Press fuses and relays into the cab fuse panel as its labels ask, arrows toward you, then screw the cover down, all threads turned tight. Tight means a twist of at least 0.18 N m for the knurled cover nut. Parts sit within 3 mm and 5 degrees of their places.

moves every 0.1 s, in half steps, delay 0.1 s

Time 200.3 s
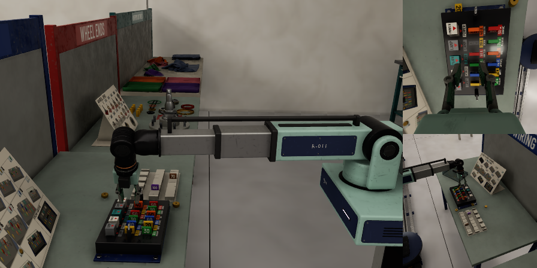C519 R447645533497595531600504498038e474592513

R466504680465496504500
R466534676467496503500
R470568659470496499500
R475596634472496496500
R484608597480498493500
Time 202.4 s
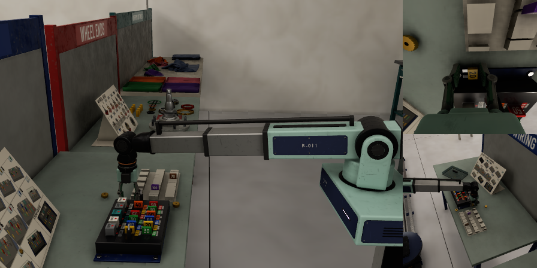C519 R439674577500600500600500499042e463614570

hold
hold
R500500500500500500486
hold
hold
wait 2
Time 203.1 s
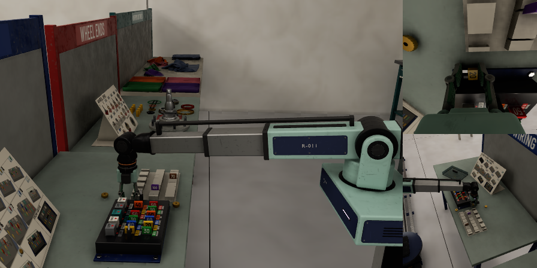C519 R439674577500600500600500499033e463614570

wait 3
R500496500
R500488500
R500472500
R500454500
R500452500
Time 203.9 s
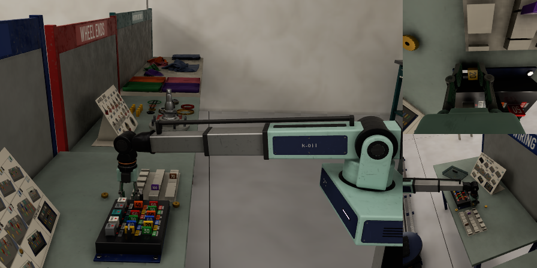C519 R439673577500600500600500499033e463613570

R500464500
hold
hold
hold
hold
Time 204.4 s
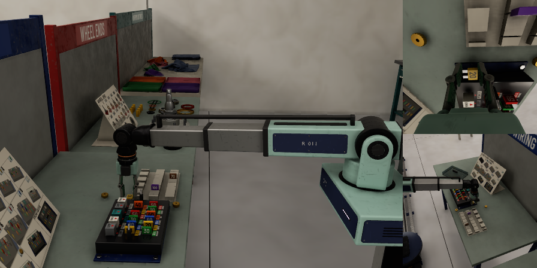C519 R439666577500600500600500499033e463607570

R490472496500490504500
R474446489501476508500
R441436472504446509500
R410448459505418507500
R386482447506398504500
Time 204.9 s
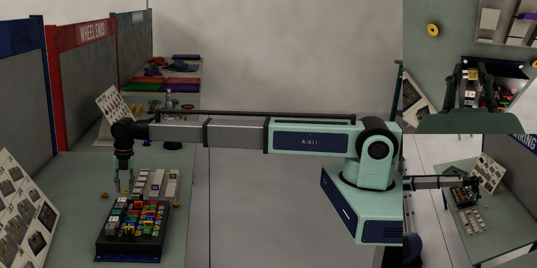C519 R434659575496600501599504516033e461602569

R376512445504390500500
R382546444503392497500
R393568451501402493500
R419576462499426492500
R449572476499452492500
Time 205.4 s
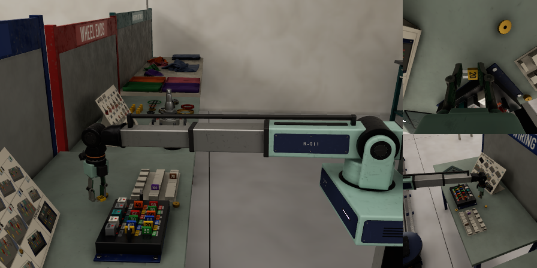C519 R411664564497600501565501576033e440604560

R475558486
R491544495
R499530498
R500520500
hold
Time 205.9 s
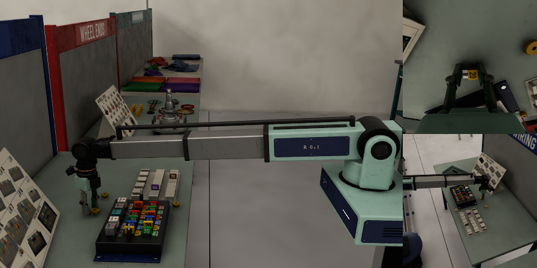C519 R407674562500600500552500585033e431614558

R500506500
hold
hold
hold
R500500500500500500515
R500500500500500500511
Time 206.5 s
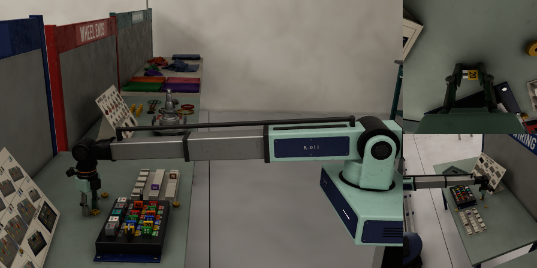C519 R407675562500600500552500585033e431615558

hold
hold
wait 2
R500496500
R500482500
R500462500496504502500
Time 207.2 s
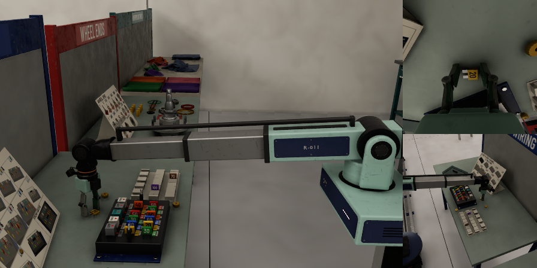C519 R407675562500600500552500585044e431615558

R503440501480526508500
R507428501458552513500
R512436502436576513500
R513452501422592510500
R512470504412598501500
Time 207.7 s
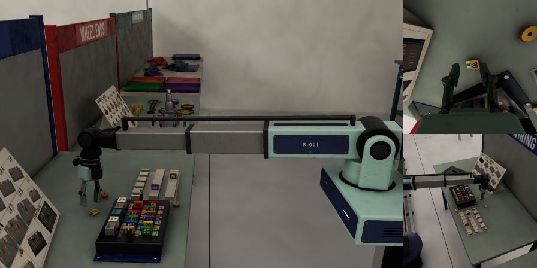C519 R408665562493598484569517571044e436607566

R512480504407598495500
R513490505401594486500
R513496505398590479500
R513506505399582474500
R511514506404572470500
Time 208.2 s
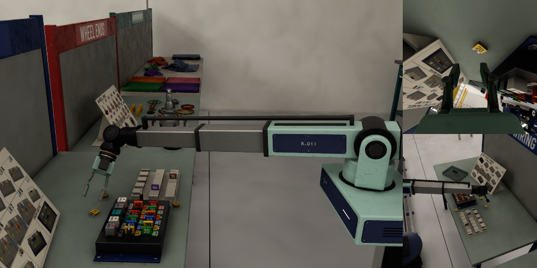C519 R410661562470574440594534496044e450616588

R509526507420558472500
R507536506436542476500
R506530504459526484500
R503518501
hold
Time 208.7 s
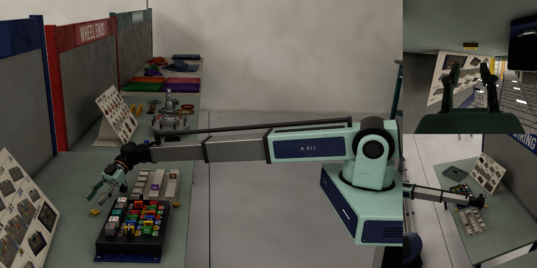C519 R412666563454544423586503450044e461635598

hold
hold
R500514500
R501526502
R501538502
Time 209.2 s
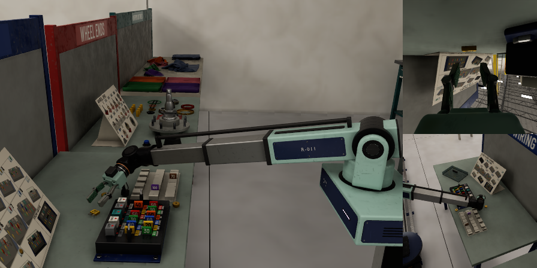C519 R412667563453542423585500448044e461637598

R501540502
R502536499
R500526500
R500514500
hold
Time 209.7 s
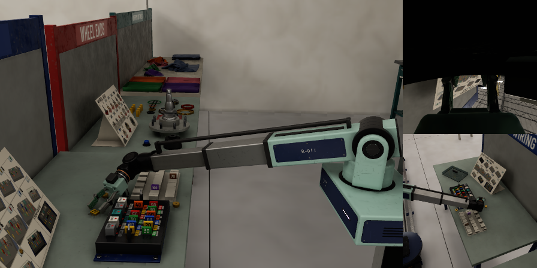C519 R412674563453542422585500448044e461643598

hold
R500502500502500499472
hold
hold
hold
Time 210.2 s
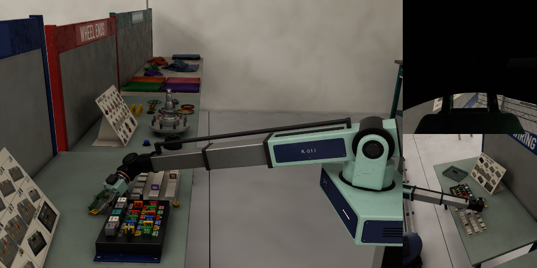C519 R412675564453543423585500448034e461644598

hold
hold
R500494500
R500486500
R500470500
R500454500
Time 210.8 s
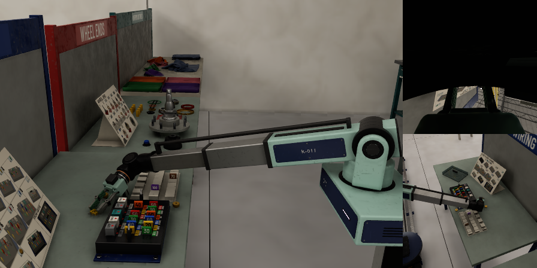C519 R412674564453543423585500448027e461643598

R500452500
R502466499
R502482499498500501500
hold
hold
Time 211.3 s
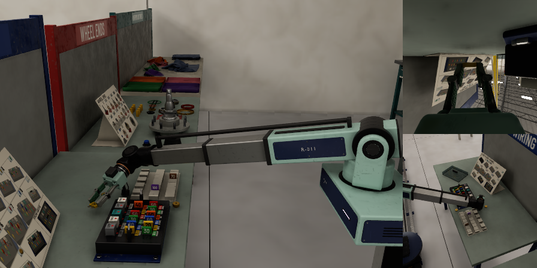C519 R412667563453543423585500448027e462637598

hold
hold
R507466495509496501500
R519430488524492501500
R546400470553482493500
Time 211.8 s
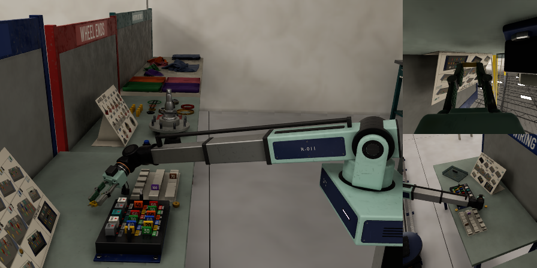C519 R413665563453543423586501449027e462636598

R574396454584472483500
R598412443610468472500
R611434439626468464500
R620460440636470462500
R621482442637472461500
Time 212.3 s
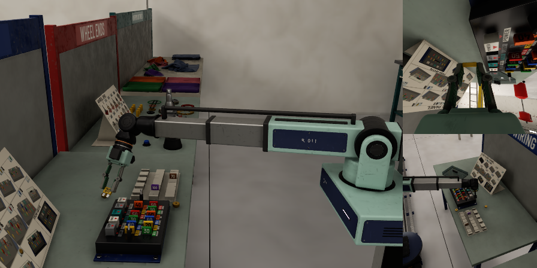C519 R429648553475587458595513471027e466600575

R614510447634474463500
R601534452622476465500
R575552463594482472500
R548560474563488479500
R524546486533494486500
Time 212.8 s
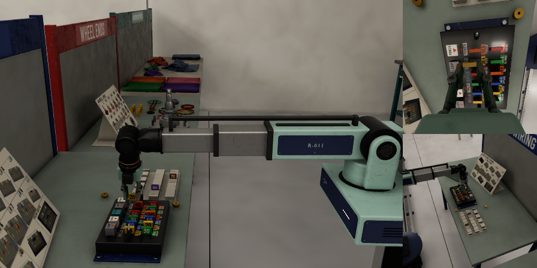C519 R449652544498594533600504496027e475596528

R510528494
hold
hold
hold
hold
R500506500
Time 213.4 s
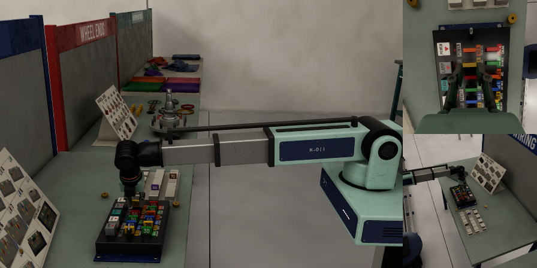C519 R451657543501591542600500498027e475603519

R500512500
R500520500
R500522500
R500522500
R500522500
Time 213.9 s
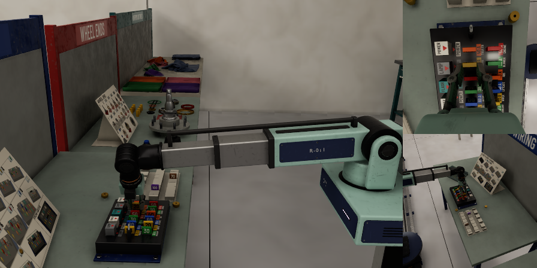C519 R451660543501591542600500498027e475605519

R500524500
R500526500
R500524500
hold
hold
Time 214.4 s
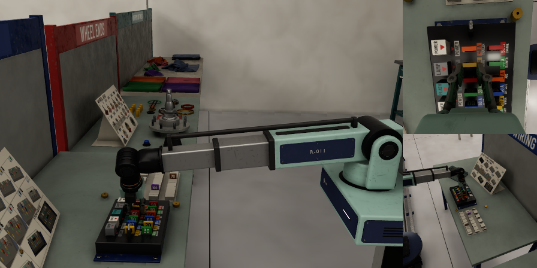C519 R451662542501590543600500498027e475608519

R500506500
R500500500
R500498500
hold
hold
R500498500
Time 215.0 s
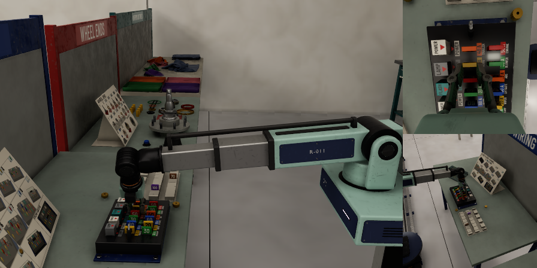C519 R451662543501591542600500498027e475608519

hold
R500498500500500500514
R500498500500500500510
hold
hold
R500490500
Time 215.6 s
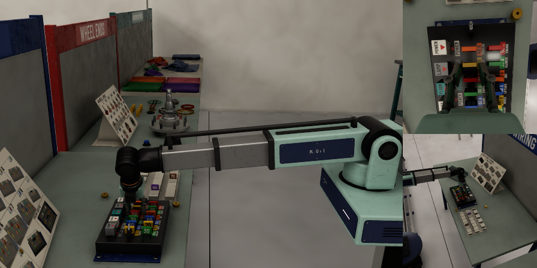C519 R451662542501591542600500498038e475608519

R500470500
R497450477498480494500
R493434440493444483500
R487436399491406473500
R485448372489380463500
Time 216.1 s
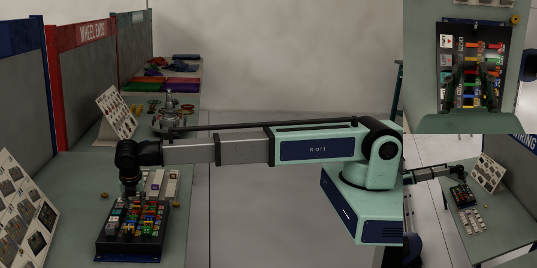C519 R450654538499592540599495513038e476602517

R484464360490366459506
R484476355490360459500
R485482353492358460500
R485486353493356462500
R483490353494356464500
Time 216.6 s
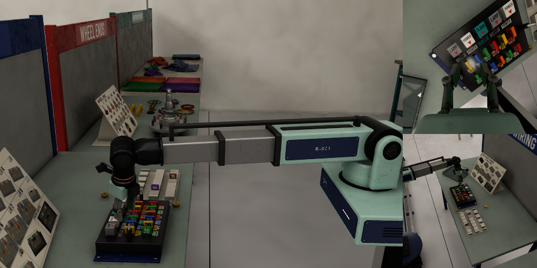C519 R447648510492595530546477586044e477594500

R483494353495356466500
R485498353493354468500
R485500353494354470500
R485502353495354472500
R484504351495352476500
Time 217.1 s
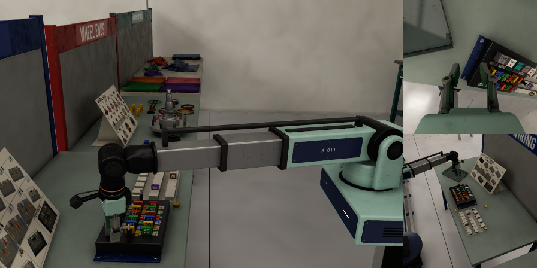C519 R444647481491598517449481584044e474591480

R484508351494352479500
R484510351492352480500
R484516355492356481500
R485520363493362483500
R488528380493378488500
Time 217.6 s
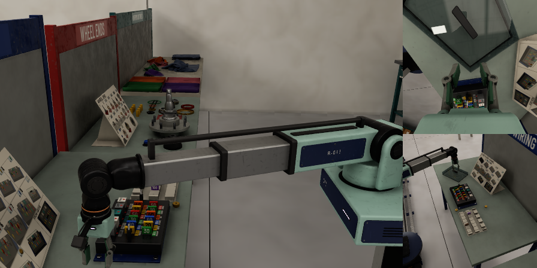C519 R441648452495600505400495502044e468591460

R492534402494402490500
R494534433494432492500
R497522462496462495500
hold
hold
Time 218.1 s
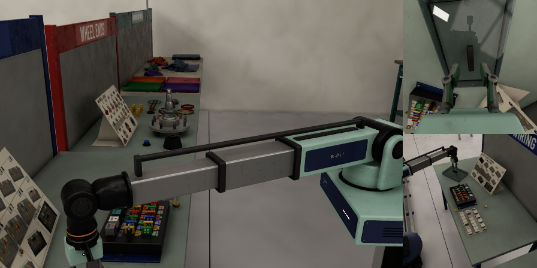C519 R440654436500600500414500449044e463596447

R499502498
hold
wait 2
R500512500500498500500
R500526500
R500538500
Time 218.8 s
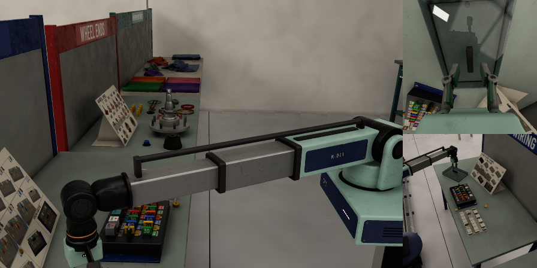C519 R440655436500600500415500448044e463597446

R500542500
R500540500
R500534500
R500528500
R500520500
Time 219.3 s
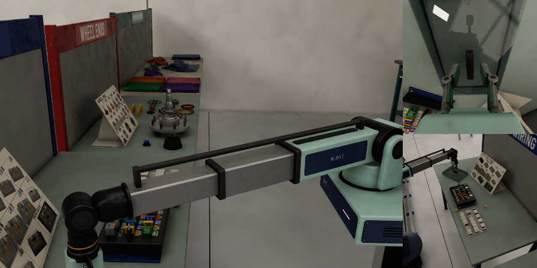C519 R440662436500600500415500447044e463603446

R501512502
hold
hold
R500500500500500500460
R500500500500500500460
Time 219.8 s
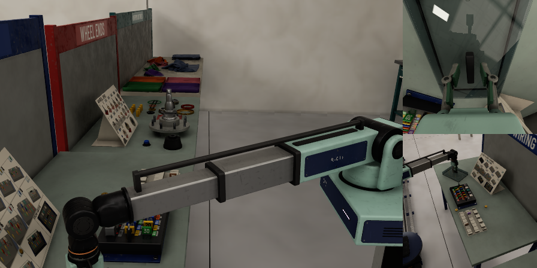C519 R440665436500600500415500447044e463606446

R500500500500500500460
R500500500500500500474
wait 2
R500496500
R500490500
R500474500
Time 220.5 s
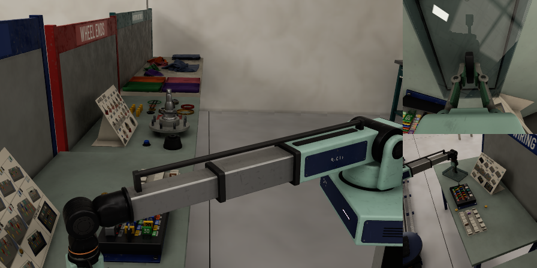C519 R440665436500600500415500448015e463606446

R500454500
R500450500
R500462500
hold
hold
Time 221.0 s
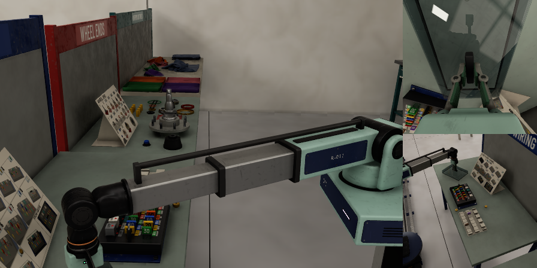C519 R440658436500600500415500447015e463600446

hold
hold
R502466510499502503500
R504436524496504506500
R508410557495508509500
